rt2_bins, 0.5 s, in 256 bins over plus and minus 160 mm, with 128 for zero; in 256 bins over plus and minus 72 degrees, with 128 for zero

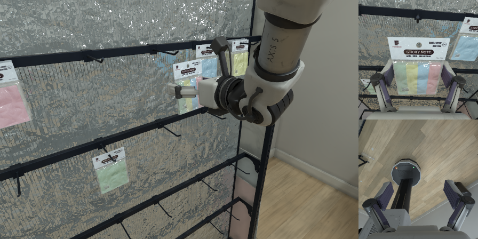R 564 -248 1312, 0 0 -100, 0 -100 0, 96. L 692 446 1217, 70 70 -11, 71 -71 0, 82. Camera 168 375 1383, 88 15 -44, 16 -99 -2

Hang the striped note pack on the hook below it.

0 128 128 128 128 128 128 0 136 133 94 120 135 127 62
